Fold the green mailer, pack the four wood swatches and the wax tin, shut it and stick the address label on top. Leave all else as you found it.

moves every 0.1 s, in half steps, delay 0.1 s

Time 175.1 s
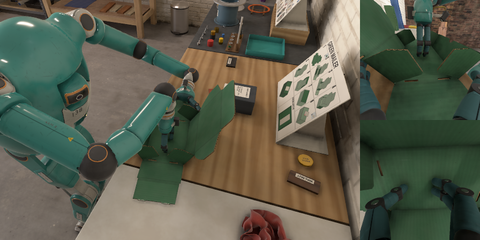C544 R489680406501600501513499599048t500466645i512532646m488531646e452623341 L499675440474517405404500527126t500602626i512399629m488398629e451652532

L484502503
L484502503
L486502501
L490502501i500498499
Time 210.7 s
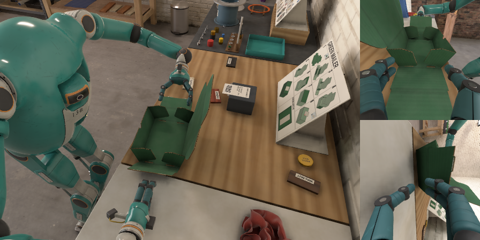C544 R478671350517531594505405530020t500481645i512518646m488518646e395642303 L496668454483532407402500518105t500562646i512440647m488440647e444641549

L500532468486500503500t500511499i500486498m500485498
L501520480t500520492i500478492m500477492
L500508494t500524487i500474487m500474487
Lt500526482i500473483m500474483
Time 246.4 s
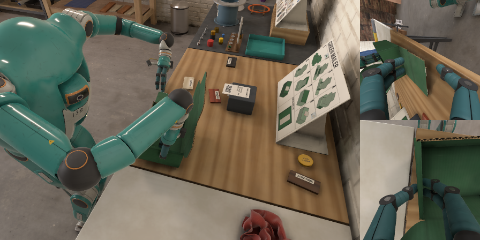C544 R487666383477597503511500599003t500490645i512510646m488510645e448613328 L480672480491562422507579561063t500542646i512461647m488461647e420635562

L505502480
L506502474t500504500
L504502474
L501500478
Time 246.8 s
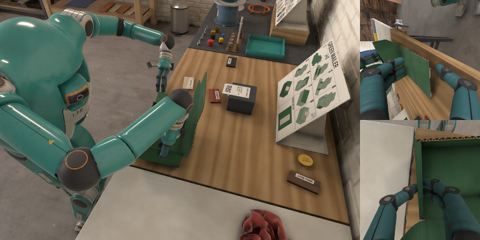C544 R487666383477597503511500599003t500490645i512510646m488510645e448613328 L481673476491562422507579561064t500541646i512460647m488460647e422636561

L499500480
L497500478
L497498478
L499498478
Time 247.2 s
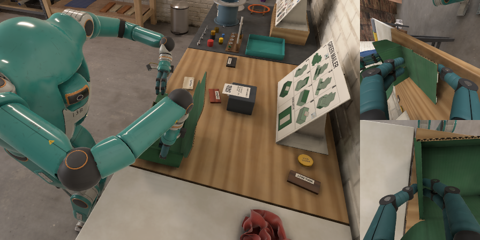C544 R487666383477597503511500599003t500490645i512510646m488510645e448613328 L481673471491562422507579561065t500542646i512460647m488460646e425638560

L499500480
L499500488
hold
L500500500
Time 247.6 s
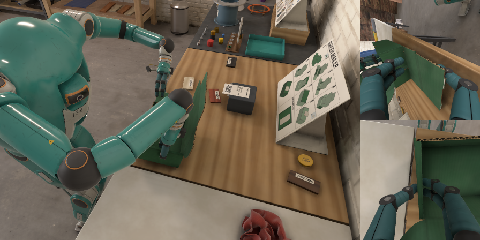C544 R487666383477597503511500599003t500490645i512510646m488510645e448613328 L481673468491562422507579561065t500542645i512460647m488460646e426639559

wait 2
R498502500500500496500
R494504502499500490500
R490506501499500486500
R488508501499500484500
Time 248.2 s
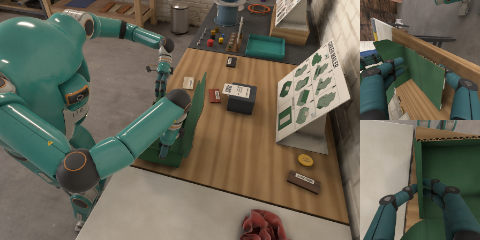C544 R487666383480598503511500599003t500490645i512510646m488510645e447613327 L481673468491562422507579561065t500542645i512460647m488460646e426639559

R490510499497500484500
R490508499497500484500
R492508499499500486500
R492506499499500488500
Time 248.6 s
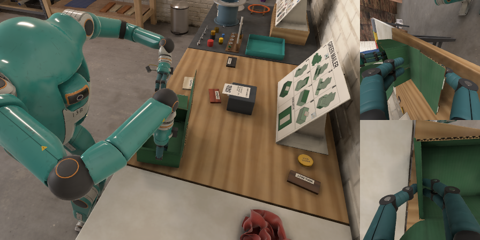C544 R485668383492600501511500599003t500490645i512510646m488510645e444614323 L481673468491562422507579561065t500542645i512460647m488460646e426639559

R492506499499500492500
R494506500498500494500
R496504500500500496500
hold
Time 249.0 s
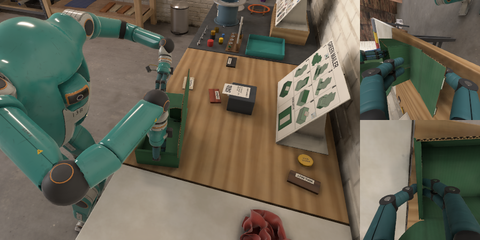C544 R484669383499600500512500599003t500490645i512510646m488510645e442614321 L481673468491562422507579561065t500542645i512460647m488460646e426639559

hold
R500500500t500519490i500483492m500485493
R500496502t500507497i500494498m500495498
R500480502t500499500i500501500m500501500 Lt500501500
R500464502
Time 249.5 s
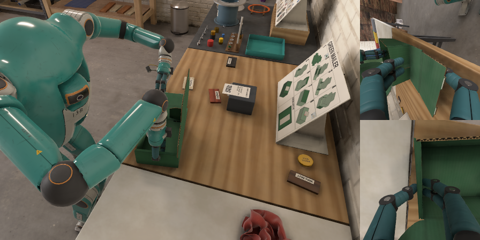C544 R483669383500600501512499599005t500489645i512511646m488510646e441614321 L481673468491562422507579561065t500542645i512460647m488460646e426639559

R498456500t500499500i500502500m500502500
R494460500
R496474502t500499500 Lt500499500
Rt500499499
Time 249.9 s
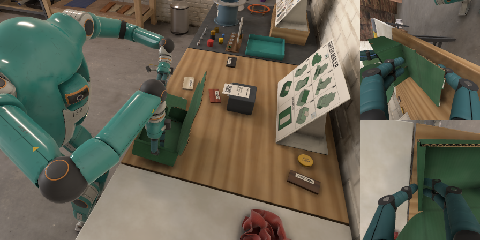C544 R483660383500600501512499599009t500487645i512513646m488513646e442610320 L481673468491562422507579561066t500543645i512460647m488460646e426639559

hold
Rt500504500i500497500m500498501
R502502500t500503501i500496500m500497501
Rt500503501
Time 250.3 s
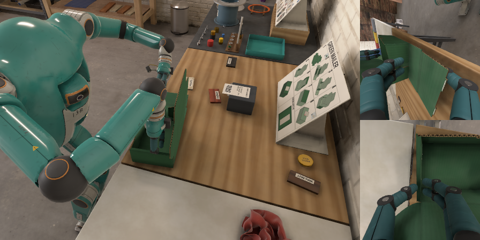C544 R483660383500600501511499599007t500488645i512512646m488512646e442610321 L481673468491562422507579561066t500542646i512460647m488460646e426639559

Rt500504500i500496500m500495500
Rt500505500i500496500m500495500
Rt500505500i500496500m500495500
Rt500501500i500500501m500499500
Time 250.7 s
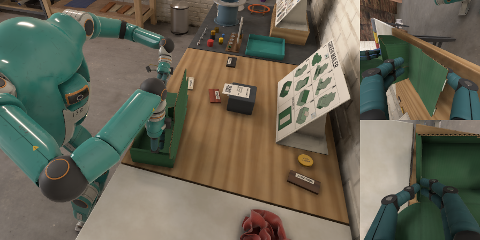C544 R483660383500600501512499599000t500492645i512508646m488507647e442610321 L481673468491562422507579561066t500542646i512460647m488460646e426639559

R500504500t500507497i500494498m500494498
R500506500t500516491i500487494m500486494
R500506500t500525484i500480489m500479489
Rt500524484i500480489m500480488
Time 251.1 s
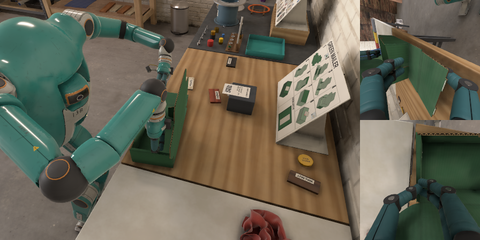C544 R483661383500600501511499599000t500497644i512503645m488503646e442610321 L481673468491562422507579561066t500542646i512460647m488460646e426639559

Rm500481489
Rt500521486
hold
R500504500
R500510500
R500512502
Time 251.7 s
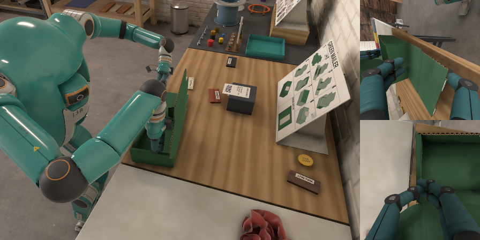C544 R483661383500600500511500599000t500500642i512502645m488501645e442610321 L481673468491562422507579561066t500542646i512460647m488460646e426639559

R500510502
R500514500
R500516498
Ri500486493
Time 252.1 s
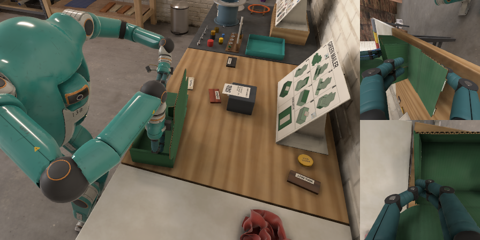C544 R483662384500600501511499599000t500501642i512498642m488501645e442611321 L481673468491562422507579561065t500542646i512460647m488460646e426639559

hold
Rt500519487
Ri500489495
L504500498
L518500499500504500500
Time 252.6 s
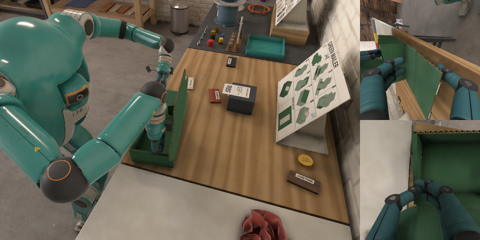C544 R483663384500600501511499599000t500501642i512496641m488501645e442611321 L481673468491562422507579561065t500542646i512460647m488460646e426639559

L532500498500506500500
L540500501500506500500
L540500503500506500500
L538500501500506500500
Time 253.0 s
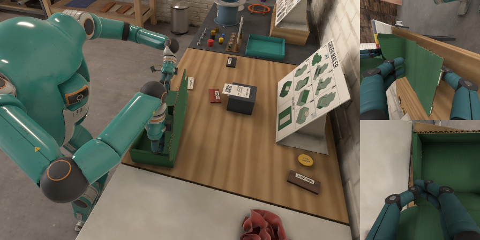C544 R483663384500600500511500599000t500501642i512496641m488501645e442611321 L486673468488562422509579561065t500542646i512460647m488460646e432640556

L536500498500506500500
R500506498 L522500499
R500502498 L508500499
R500500498
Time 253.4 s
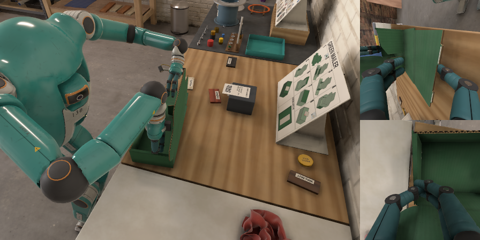C544 R483663384500600500511500599000t500501642i512497641m488501645e442611321 L493673468485561423511579560065t500542645i512460647m488460646e438641552

R500498498i500488494
R500492498t500517489i500489494m500484491
R498488500t500514492i500492496m500487493
R491486507502504498500
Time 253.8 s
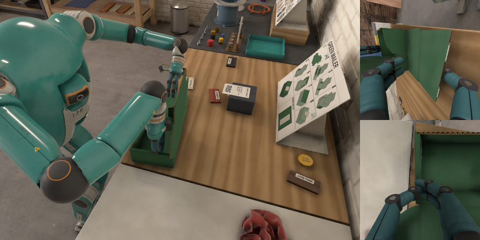C544 R483662383500600500511500599000t500501642i512497643m488501645e442611321 L493673467485562423511579561065t500542645i512460647m488460646e438641552

R483484513506508498500t500515491i500491496m500486493
R479484515506510500500t500513492i500492496m500488494
R481486517508510501500t500512493i500493496
R490492533512506499500t500506496i500498498m500494496
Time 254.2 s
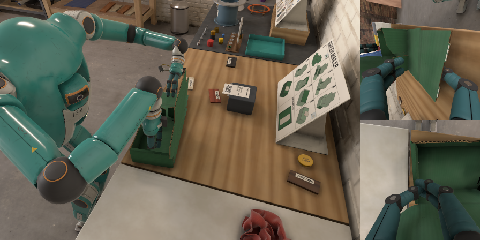C544 R480658386501600503516496599000t500501642i512498643m488501645e442610320 L493673468485562423511579561065t500542645i512460647m488460646e438641552

R497498550514502497500t500497500i500504501m500501499e509506513
R504502560516500497500t500482503i500518503m500514501e515508521
R508508559516500497500t500490503i500510503m500507501
R507530545512500499500t500483504i500518504m500513502
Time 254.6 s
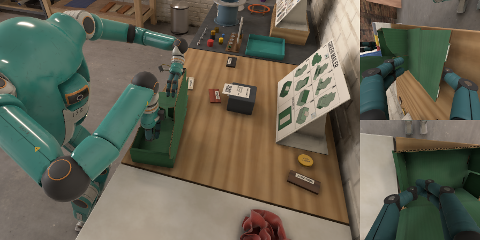C544 R479657395503599513519486597000t500499642i512500643m488504645e443611322 L493673468485562423511579560065t500542645i512460647m488460646e438641552

R504548528506500498500t500493502i500508502m500505501
R503556520504500498500t500487501i500513501m500512501
R505552518504500498500t500486500i500514500m500514500
R501534512
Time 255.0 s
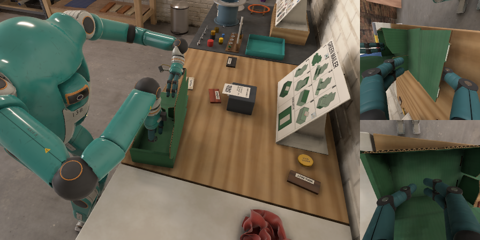C544 R480666403504598519519480596016t500483646i512516647m488516647e444618326 L493673468485562423511579561065t500542645i512460647m488460646e438641552

R500512504502500500500
hold
R500500500
R500502500498500500500t500505500i500496500m500495500
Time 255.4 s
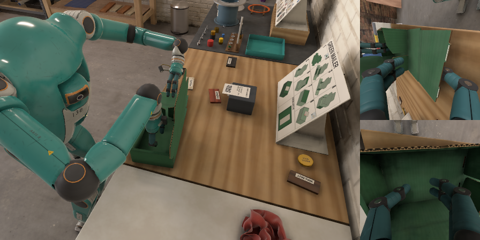C544 R481670405504598521519479596039t500471646i512527647m488528647e444621326 L493673468485562423511579561065t500542645i512460647m488460646e438641552

R502518502490500501500i500495500
R502532502482500503500t500509500i500491500m500491500
R502536502480500505500t500503500i500498500m500498500
R502532500482500503500t500509497i500494498m500494498
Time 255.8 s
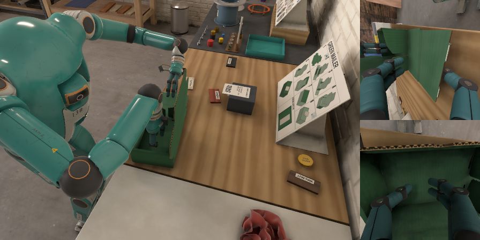C544 R481674405503599514519486597029t500477646i512523647m488523647e446621330 L493673468485562423511579561065t500542645i512460647m488460646e438641552

R502526500488500501500t500503500i500497500m500497500
R500522500492500501500t500504500i500496500m500496500
R500518500t500502501i500497501m500497501
R498516500t500502501i500496501m500496501
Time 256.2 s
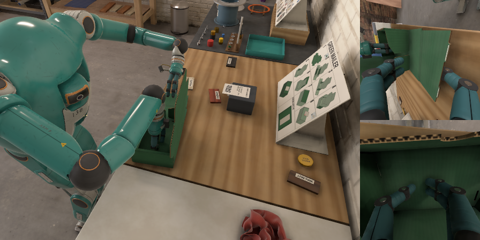C544 R481680405501600504519496598018t500483645i512518646m488518646e449622335 L493673468485562423511579561065t500542645i512460647m488460646e438641552

Rt500505498i500495498m500495498
R498516502t500515494i500488495m500488495
Rt500518492i500486494m500486494 Lt500501500
Rt500515494i500490496
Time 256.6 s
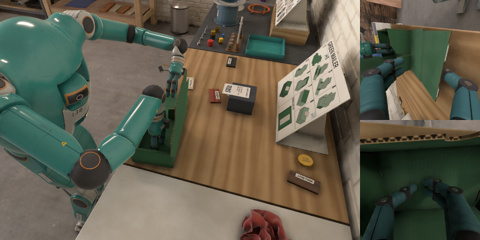C544 R481680404501600503519497598008t500487643i512512645m488512645e449622335 L493673467485562423511579561065t500542645i512460647m488460646e438641552

Rt500505499i500496500m500496500 Lt500501500
R500510496t500487506i500509505m500510505 L500490496
R500512496i500509505 L501480492e508486505
Rt500488505i500511505m500512505 L501474492
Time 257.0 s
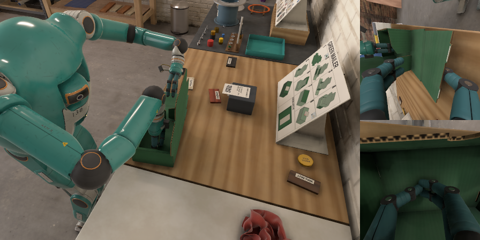C544 R481681405501600504519496598000t500496640i512505642m488505642e449623335 L493672467485562423511579561066t500543645i512460647m488460646e438641552

Rt500488506i500512506m500513506 L501474492500498500500
R500516498t500487506i500513505m500513506 L501474492498498500500
Rt500486506i500514505m500514506 L501472492496500500500
Rt500485506i500514505m500514505 L501468492496500502500t500499500
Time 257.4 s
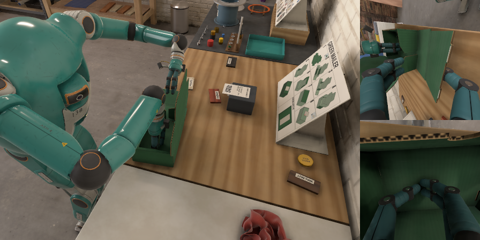C544 R481680405501600504519496598000t500492642i512508644m488509645e449623335 L492667466486561422511579560066t500543645i512460647m488460646e439638553

Rt500484506i500513505m500514505 L501468490496500502500
Rt500484506i500512505m500514505 L501470488494500502500t500498500
Rt500484505i500512504m500513504 L501470488492500501500
Rt500484505 L501472486490500501500t500497500
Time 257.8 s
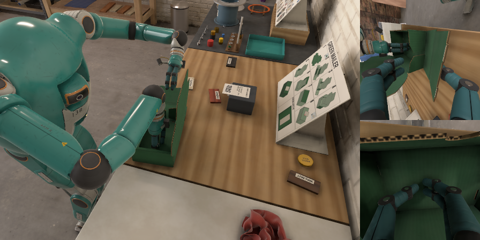C544 R481680405501600504519496598008t500489644i512513647m488513647e449623335 L492660464486558420510581557067t500544646i512460647m488460646e440637553

Rt500484505m500511503 L499474486490500501500
Rt500484505 L499476484490500501500
Rt500484504 L497476480488500503500t500497500
Ri500508502m500508502 L497474478488500503500
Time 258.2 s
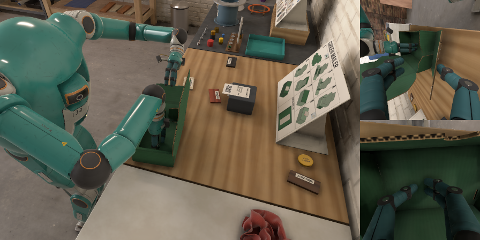C544 R481680405501600504519496598013t500486645i512516647m488517648e449622335 L492654461485552416509585552066t500543646i512460647m488460646e440638552

Rt500484504i500507502m500507502 L499476480488500501500t500498500i500499500m500499500
Rt500484504m500506502 L497478478488500501500
Ri500506502 L495480478486500503500t500499500
Ri500504501m500504501 L497482478486500503500i500499500m500499500
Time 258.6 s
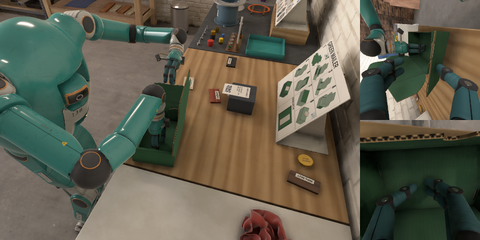C544 R481680405501600504519496598016t500484645i512517648m488518648e449622335 L491649456484544412508590544066t500542646i512459647m488459646e441641550

Rt500486504m500503501 L500482476486500503500t500501500i500498500m500498500
Rt500487504i500502501m500502501 L496480468478500503500
Rm500501501 L495480462470500504500t500502500i500498500m500498500
Rt500488504i500501500 L495488462466500506500i500498500e488548469
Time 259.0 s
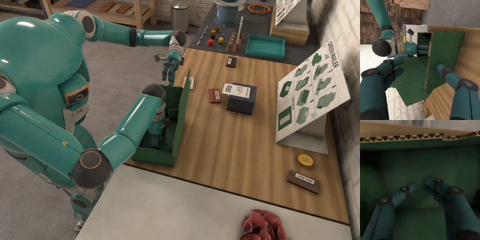C544 R481680406501600504519496598018t500483645i512518648m488518648e449622335 L489644451484532407506595532069t500544646i512458647m488458646e441646547

Rt500489504i500500501m500499500 L498496466468500506500t500501500i500498500m500498500e484550465
Ri500499500 L501512480474500504500t500501500e482546469
Rt500490504m500498500 L502526496482500503500t500502500
Ri500498500m500497500 L504538504488500503500i500499500m500499500
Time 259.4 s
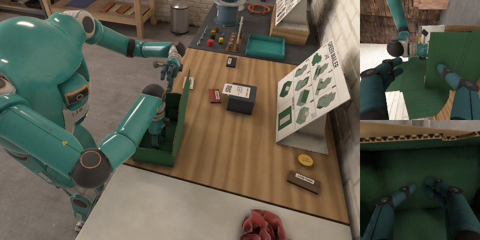C544 R481679406501600504519496598018t500483645i512518648m488518648e449622335 L488643444482510402502600509072t500545646i512456647m488456646e438656540

Rt500491504i500497499m500496499 L506538504490500503500t500503500m500499500
Ri500497499 L504534502492500501500i500499500
Rt500492503i500497499m500495498 L502530500t500503499i500498500m500498500
L500528502498500500500
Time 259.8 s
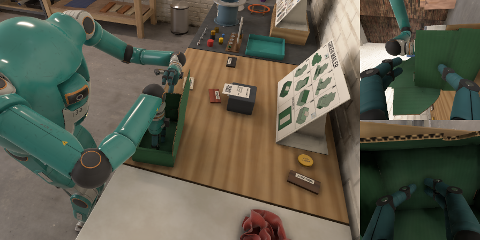C544 R481680405501600503519496598014t500485645i512516647m488516648e449622335 L489650445482501402500600501074t500546646i512455647m488455646e434662537

Rt500491504m500499500 L500532502t500505500i500497500m500497500
Rt500491504 L502542500504500500500t500509500
Rm500501500 L504544498508500501500t500508500i500498500m500498500
L502536494512500499500t500508500i500496500m500496500
